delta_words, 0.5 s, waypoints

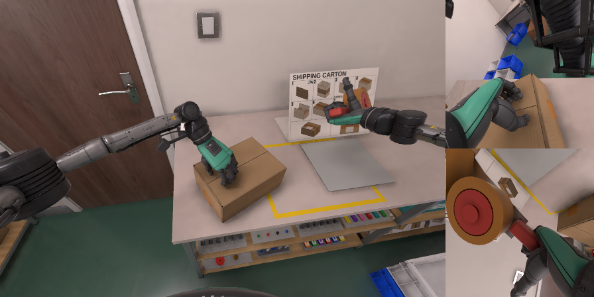R 353 315 535, -30 -31 90, -26 94 23, 45, tips -1 -19 118, 21 41 65, 6 40 65, -10 35 62, -20 33 61. L -17 482 338, 4 100 6, -77 -1 64, 39, tips 15 -20 124, 21 -73 125, 4 -76 126, -12 -76 122, -27 -79 109. Base. Head 0 45. Camera 1431, 0 72 69, 100 0 0

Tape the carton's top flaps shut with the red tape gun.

R right 22 up 19 away 33 tipnear 2 cw 10 tipleft 13 open 2t500500500i501502496m500502495r499502494l501502497 L left 1 down 6 tipaway 0 open 3t500502500i500498501m500500500r500500499l500500500 B500500500
